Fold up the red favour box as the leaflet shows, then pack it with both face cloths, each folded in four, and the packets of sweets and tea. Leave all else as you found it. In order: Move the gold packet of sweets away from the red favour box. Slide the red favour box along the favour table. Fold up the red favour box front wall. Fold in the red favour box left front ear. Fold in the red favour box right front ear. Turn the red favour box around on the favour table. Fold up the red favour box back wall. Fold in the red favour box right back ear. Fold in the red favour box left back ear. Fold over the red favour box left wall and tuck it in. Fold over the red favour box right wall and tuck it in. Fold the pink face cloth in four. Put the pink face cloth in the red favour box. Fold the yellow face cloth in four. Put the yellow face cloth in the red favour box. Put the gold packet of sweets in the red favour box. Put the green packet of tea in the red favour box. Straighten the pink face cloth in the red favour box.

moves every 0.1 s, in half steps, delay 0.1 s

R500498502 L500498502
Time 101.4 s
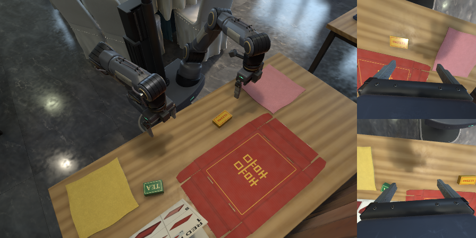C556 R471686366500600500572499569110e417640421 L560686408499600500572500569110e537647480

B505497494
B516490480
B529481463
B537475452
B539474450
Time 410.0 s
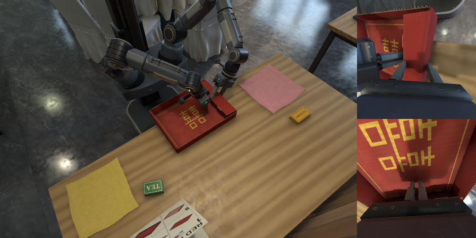C556 R518727419527595517452498588009e432638423 L532721428460588474573548548055e536634511

R477492470503534510513
R477492472503532512500
R475492470505530512508
R475490470505532512500
R475490472503534510506
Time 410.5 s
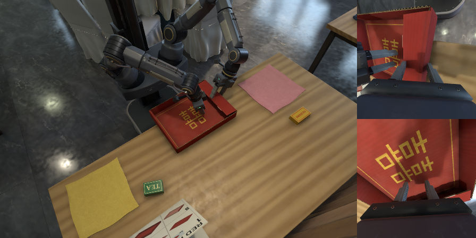C556 R512725412522597514478491597045e431635424 L532721428460588474573548548055e536634511

R478490474503532510500
R478494474503532510500
R484498477501532510500
R488500481499534508505
R491504485499534508500
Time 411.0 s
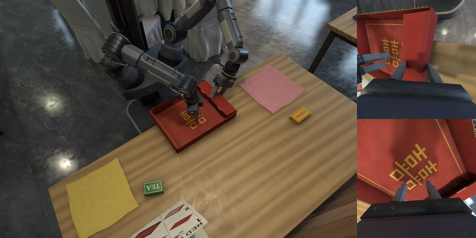C556 R507723405517598511508488599051e431634426 L532721428460588474573548548055e536634511

R491506485499534508500
R489506485499532508500
R489504487499532506505
R489502487499532506500
R489502487499534508500
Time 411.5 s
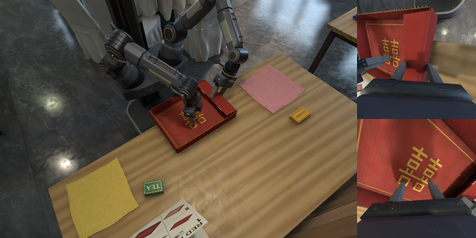C556 R505725401513599505537490592061e433633428 L532721428460588474573548548055e536634511

R489502487499534508500
R489504485499532506505
R489502485499534506500
R489502485499534508500
R489502485499534508500
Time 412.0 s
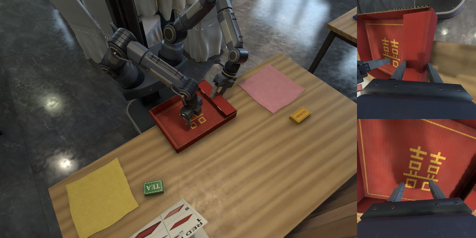C556 R502726397507600501563494577066e436633431 L532721428460588474573548548055e536634511

R489502487501532506504
R489504487501530506500
R489510489499524506500
R493514493498514504500
R496514498
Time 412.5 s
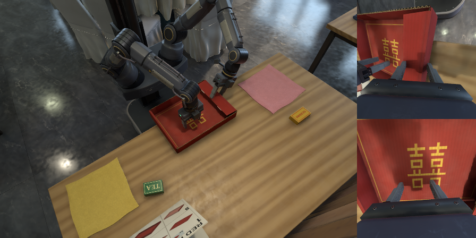C556 R500727393501600500582499557070e440635432 L532721428460588474573548548055e536634511

R496508500
R496502500
hold
hold
hold
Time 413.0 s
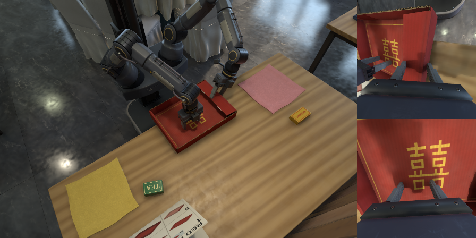C556 R499729393500600500583500555070e440636431 L532721428460588474573548548055e536634511

R500504500
R498510500
R498514502
R498514502
R498514502
R498516500
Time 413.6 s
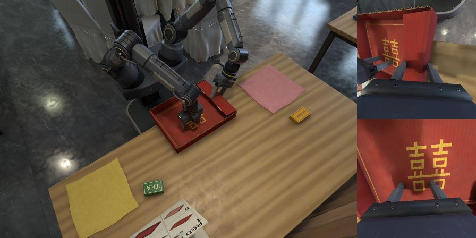C556 R500731393501600500583500555070e441636431 L532721428460588474573548548055e536634511

R498518500
hold
hold
hold
hold
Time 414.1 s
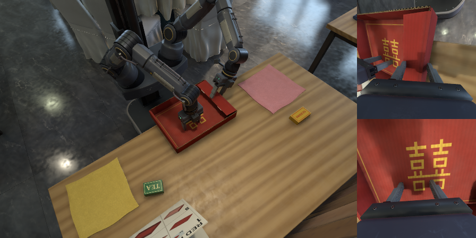C556 R500731393501600500583499555069e441637431 L531721428460588474573548548055e536634511

L500504502504500496503
L502504502507500491500
L502504500511500485497
L504502500514500479500
L504502498516500474500
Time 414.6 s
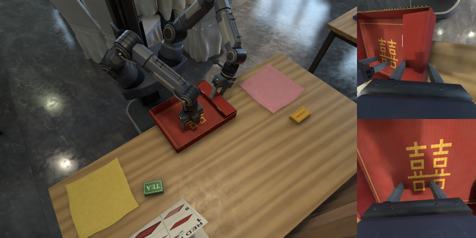C556 R500731393501600500583499555069e441637431 L532722428466591478576540550059e535633509

L504504498516500474500
L504506500516500474493
L504506502518500474496
L504506502518500474495
L504506504518500474500
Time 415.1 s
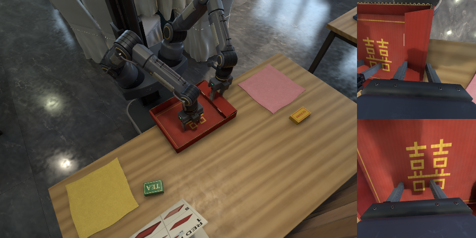C556 R500731393501600500583499555069e441637431 L532722428486599492583516554047e528630502

L504508504516500476500
L505512506514500479500
L505514506511500483495
L505514506509500485500
L507514505507498489497
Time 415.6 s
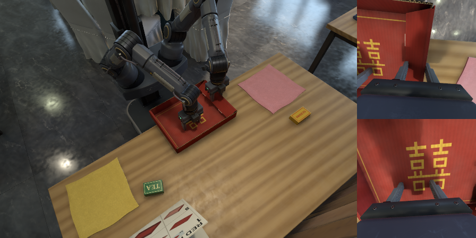C556 R500731393501600500583499555069e441637431 L533724428503600502584496554043e521629496

L505516506505498493500
L502514504504500498497
L503514506
L502514504500500500496
L503514506
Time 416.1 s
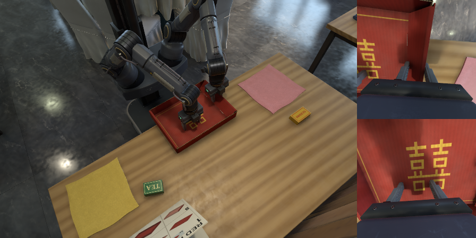C556 R500731393501600500583499555069e441637431 L534726429507600505583491555036e520630493

L500512504502500500497
L503512506
L502510504502500500497
L503510506
L502508504
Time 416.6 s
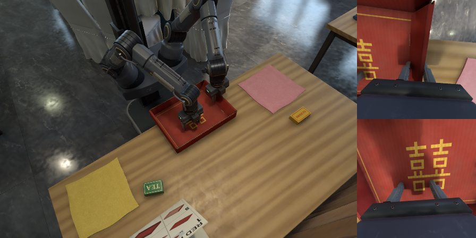C556 R500731393501600500583499555069e441637431 L534727429507600505583491555031e521630493

hold
L498498500500500500500
hold
L500498500500500500503
hold
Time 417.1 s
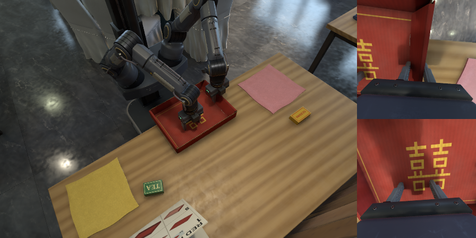C556 R500731393501600500583499555069e441637431 L534727429506600505583492555032e521630493

hold
L500500502500500498497
hold
L502502504
L502504504502500498493
L505504506
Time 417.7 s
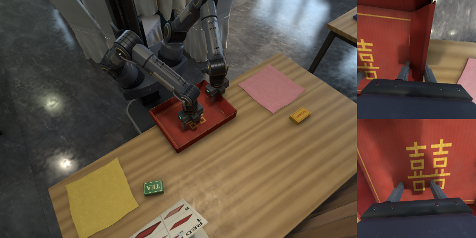C556 R500731393501600500583499555069e441637431 L534727429507600504583492555035e521630494

L505504506502500498504
hold
L505504506502500500504
L502504504502500500504
L504506504
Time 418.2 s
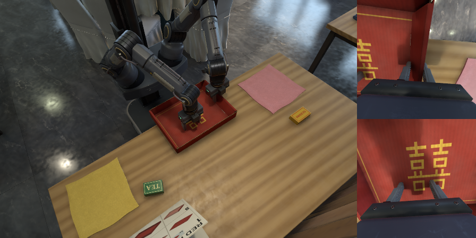C556 R500731393501600500583499555069e441637431 L535728429507600504583492555029e521630494

L505506506
L507508505500500498504
L507508507502500496504
L507510507
L507510507504500496504
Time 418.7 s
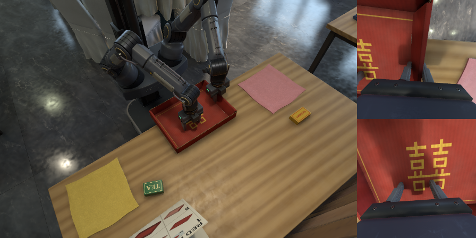C556 R500731393501600500583499555069e441637431 L535728429506600503584494554025e521630494

L509510507
hold
L511510509505500493504
hold
L511512509
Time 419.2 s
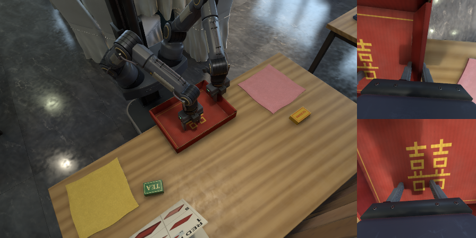C556 R500731393501600500583499555069e441637431 L535728429505600503584495554023e522630495

L511512509505500493504
hold
hold
L511512509505500493504
hold
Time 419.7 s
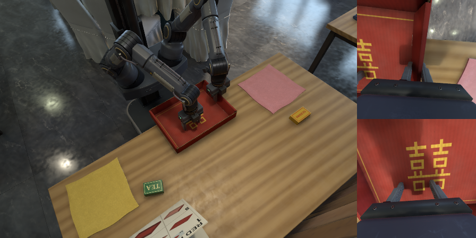C556 R500731393501600500583499555069e441637431 L535728429505600503584495554022e522630495

hold
L511512507505500493504
hold
hold
L511512507505500491504
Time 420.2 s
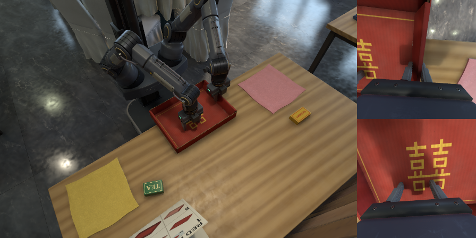C556 R500731393501600500583499555069e441637431 L535728429504600502584495554020e522630495

hold
L511508507
L511506507
L511502507
L511500507
